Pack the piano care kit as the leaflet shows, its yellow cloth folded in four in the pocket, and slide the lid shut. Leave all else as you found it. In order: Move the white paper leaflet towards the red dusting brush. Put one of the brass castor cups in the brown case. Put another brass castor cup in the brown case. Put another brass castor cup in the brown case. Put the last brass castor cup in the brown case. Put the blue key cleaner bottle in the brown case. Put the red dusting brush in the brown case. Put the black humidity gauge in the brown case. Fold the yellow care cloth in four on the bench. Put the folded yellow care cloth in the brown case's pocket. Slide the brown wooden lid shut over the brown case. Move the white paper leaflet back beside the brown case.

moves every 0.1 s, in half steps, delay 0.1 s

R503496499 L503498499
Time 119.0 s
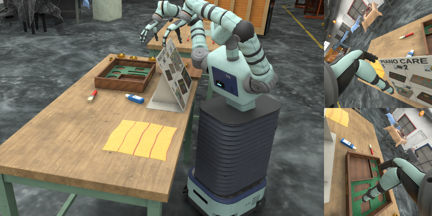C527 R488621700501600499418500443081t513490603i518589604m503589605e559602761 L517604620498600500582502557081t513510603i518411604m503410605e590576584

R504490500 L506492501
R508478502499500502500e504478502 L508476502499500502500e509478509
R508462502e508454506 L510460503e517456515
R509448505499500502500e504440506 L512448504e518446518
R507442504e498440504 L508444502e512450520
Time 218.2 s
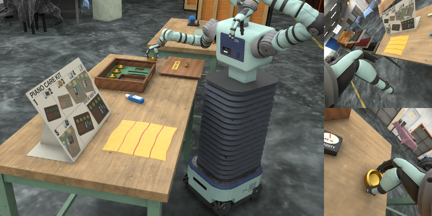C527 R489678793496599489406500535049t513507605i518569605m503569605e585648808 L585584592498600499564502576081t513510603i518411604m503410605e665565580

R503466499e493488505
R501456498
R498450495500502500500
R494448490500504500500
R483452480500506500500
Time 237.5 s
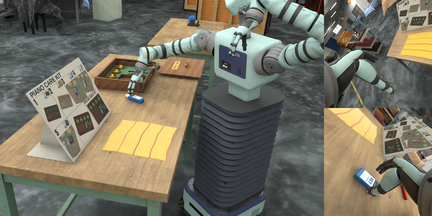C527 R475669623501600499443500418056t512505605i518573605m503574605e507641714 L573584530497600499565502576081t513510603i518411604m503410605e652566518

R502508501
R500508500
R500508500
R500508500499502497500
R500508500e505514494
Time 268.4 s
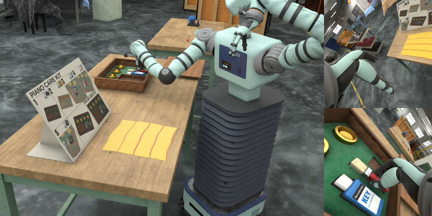C527 R470675721499600500519500598011t513526605i518550605m504551605e513653642 L574584530497600499565502576081t513510603i518411604m503410605e653566519

hold
Rt502514495m500497499
hold
hold
Rt501507498i499495498m500499499
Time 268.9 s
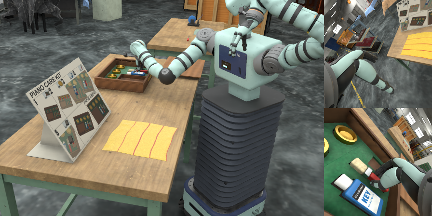C527 R470675721499600500518500598011t514526604i518550605m504551605e513653642 L574584530497600499565502576081t513510603i518411604m503410605e653566518

Rt500500501i500499500m500499500
Rt500499500i500501500m500501500
Rt500499500i500502500m500502500
Rt500498500i500502500m500503500
Rt500498500i500503500m500503500
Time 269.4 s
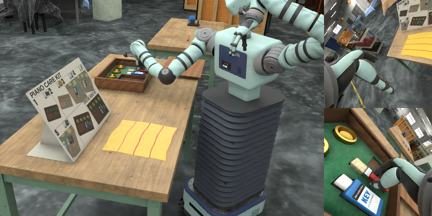C527 R470675721499600500518500598015t513524605i518551606m504552605e513653642 L574584530497600499565502576081t513510603i518411604m503410605e653566518

Rt500496500i500507500m500504500
Rt500496499i500507499
Rt499496499i500506499m499502500
Rt499498500i500502500
Rt500501500i500499500
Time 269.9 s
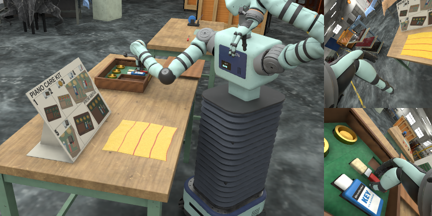C527 R470675721499600500518500598025t513520604i518559605m504557605e513653642 L573584530497600499565502576081t513510603i518411604m503410605e653566518

hold
Rt500504500i500499500m500499500
Rt500509498i500497499m500497499
Rt500500501i500500501m500501500
R502492501t500498501i500500501
R502482501t500496501m500502501
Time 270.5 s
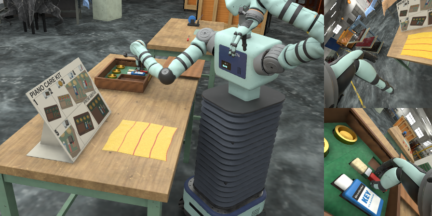C527 R470675721499600500518500598020t513524604i518557605m503556605e513653642 L574584530497600499565502576081t513510603i518411604m503410605e653566518

R504468502
R503454504
R501444503
R500436500
R500448500
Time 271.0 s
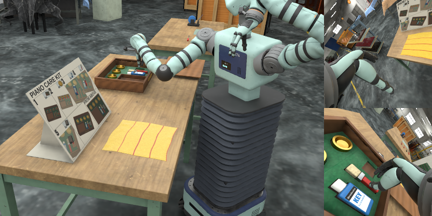C527 R470664721499600500519501598023t513522605i518557606m503557605e510648642 L574584530497600499565502576081t513510603i518411604m503410605e653566518

R502474501
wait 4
R500498500
hold
hold
hold
R501478503500498500500t500495500i500505500m500505500
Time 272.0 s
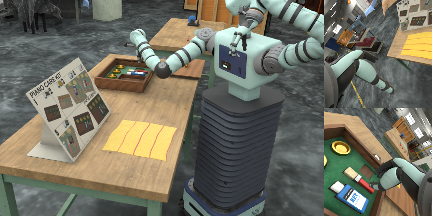C527 R470659721499600500518500598023t513521605i518557606m503557605e508644642 L574584530497600499565502576081t513510603i518411604m503410605e653566519

R501458507500494500500t500490500i500510500m500510500
R502460510500488500500t500485500i500515500m500515500
R501470512500482500500t500482500i500517500m500517500
R500476513500478500500t500484500i500515500m500515500
R502480514500478500500
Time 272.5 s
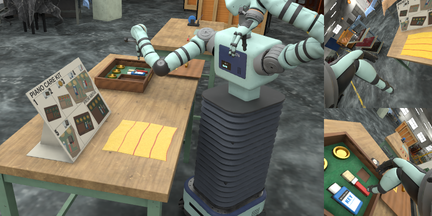C527 R470651722499600500510500600053t513507605i518573606m503573606e505641643 L574584530497600499565502576081t513510603i518411604m503410605e653566519

R504482515502478501500
R504480515501478503500
R503480513499478502500
R503480513500478500500
R504480515500478500500
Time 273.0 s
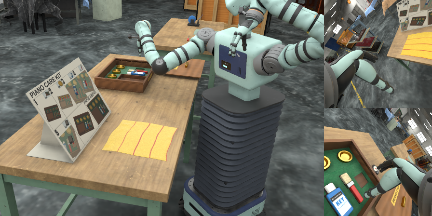C527 R470646725499600500488500599072t513497605i518582606m503582606e504641646 L574584530497600499565502576081t513510603i518411604m503410605e653566518

R504480515500478500500e491498518
R502480514500478500500e491498518
R502482514500478500500
R502482514499478502500
R502484514499478502500
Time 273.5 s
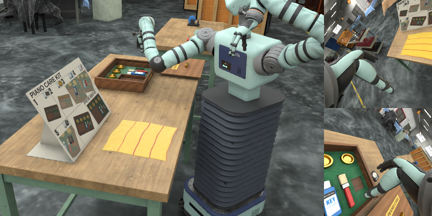C527 R470642728499600500467500594072t513497605i518582606m503582606e501639651 L573584530497600499565502576081t513510603i518411604m503410605e653566518

R504488515500478500500
R506494514500478500500
R505496516500478500500
R505498516500478500500
R505498516500478500500
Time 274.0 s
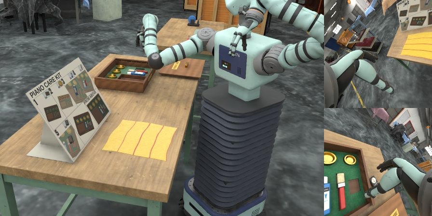C527 R470640732499600499446500584072t513497605i518582606m503582606e497636656 L573584530497600499565502576081t513510603i518411604m503410605e653566518

R505498516500478500500
R505498516499478502500
R504498515500478500500
R504496515500478500500
R505496516500478500500
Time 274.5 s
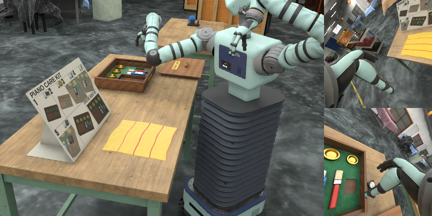C527 R471640735499600499431500572072t513497605i518582606m503582606e496634660 L573584530497600499565502576081t513510603i518411604m503410605e653566518

R505498516500478500500
R505498516500478500500
R505496516499478502500
R505496516499478502500
R506496514500478500500
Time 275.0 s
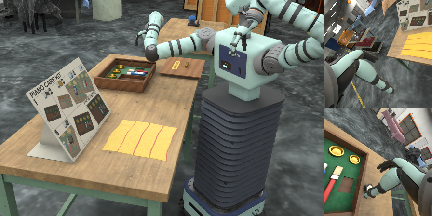C527 R472640739499600499417500555072t513497605i518582606m503582606e493629666 L573584530497600499565502576081t513510603i518411604m503410605e653566518

R504496513502478501500
R504498515500478500500
R505498516500478500500
R505498516500478500500
R505498516500478500500e497488528
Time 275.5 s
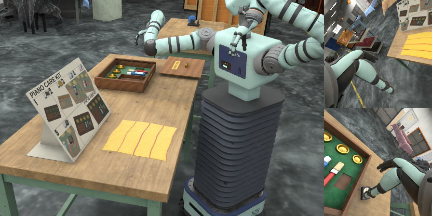C527 R473640743500600499407500536072t513497605i518582606m503582606e491623673 L573584530497600499565502576081t513510603i518411604m503410605e652566518

R505498516500478500500e499488529
R505496516500478500500e498484526
R506496514500478500500
R506498514500478500500
R504496513499478502500
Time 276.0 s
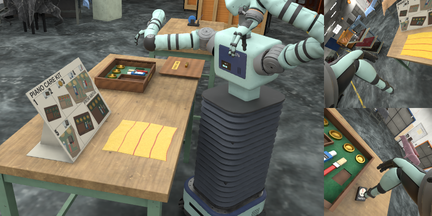C527 R475640747500600499401501515072t513497605i518582606m503582606e490619681 L573584530497600499565502576081t513510603i518411604m503410605e652566518

R504496515499478502500
R505496516502478501500
R506496514502478501500
R506498514500478500500
R506500514500478500500
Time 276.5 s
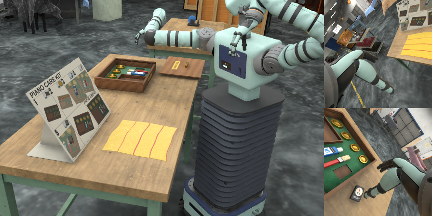C527 R476640751500600499400500494072t513497605i518582606m503582606e491613689 L573584530497600499565502576081t513510603i518411604m503410605e652566518

R505506516500482500500
R506516519500486500500
R507528522
R509534522
R507528517
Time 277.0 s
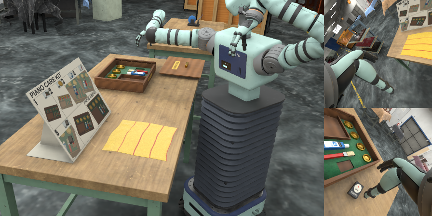C527 R477645756501600499402500479072t513497605i518582606m503582606e493613696 L573584530497600499565502576081t513510603i518411604m503410605e652566518

R505520512
R504508506
R504500502
hold
hold
hold
